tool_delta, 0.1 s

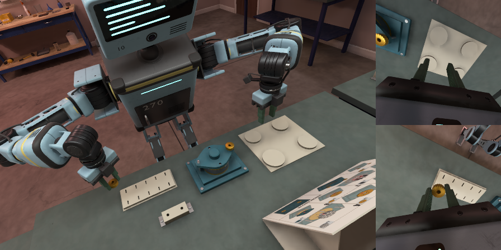R -358 569 385, 0 100 0, 53 0 85, 31. L 206 523 572, 0 100 0, 85 0 52, 44. Base. Camera 676, -11 67 74, 99 16 0

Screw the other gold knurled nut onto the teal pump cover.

R464535495500500489469 L500500500
